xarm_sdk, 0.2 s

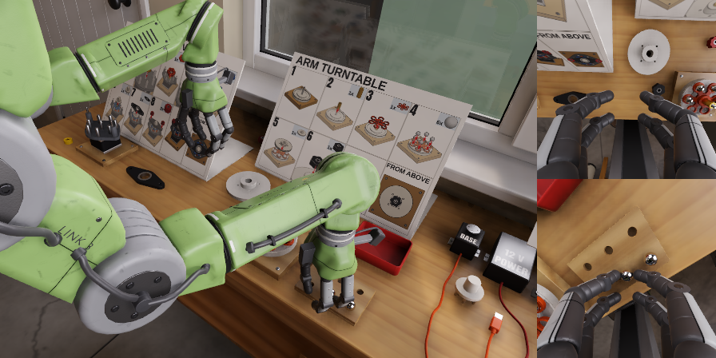R 389 -264 807, 0 0 -100, -50 -87 0, 17, tips 19 -16 147, 18 17 146, -18 16 147, -18 -16 147. L 448 102 927, 0 0 -100, 9 -100 0, 35, tips 19 26 147, 18 -26 147, -18 -26 147, -18 25 147. Base. Camera -8 -455 1389, 61 50 -62, 66 -75 4
right.set_servo_cartesian([388.9, -264.2, 806.9, -179.8, 0.0, -29.9])
right.set_gripper_position(117)
right.move_thumb(18.5, -15.9, 146.8)
right.move_index(18.4, 17.5, 146.3)
right.move_middle(-18.4, 16.4, 146.6)
right.move_ring(-18.4, -16.1, 146.6)
left.set_servo_cartesian([448.1, 101.5, 926.6, -179.8, 0.1, 5.2])
left.set_gripper_position(237)
left.move_thumb(18.7, 25.6, 146.8)
left.move_index(18.4, -25.6, 146.7)
left.move_middle(-18.4, -25.7, 146.8)
left.move_ring(-18.4, 25.5, 146.9)
base.move(0.0, 0.0, 0.0)

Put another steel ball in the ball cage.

right.set_servo_cartesian([387.8, -264.5, 806.6, -179.8, 0.0, -29.9])
right.set_gripper_position(101)
right.move_thumb(18.5, -13.9, 145.8)
right.move_index(18.4, 15.5, 145.2)
right.move_middle(-18.4, 13.3, 145.6)
right.move_ring(-18.4, -13.1, 145.6)
left.set_gripper_position(238)
left.move_index(18.4, -25.7, 146.6)
left.move_middle(-18.4, -25.7, 146.7)
left.move_ring(-18.4, 25.9, 146.8)
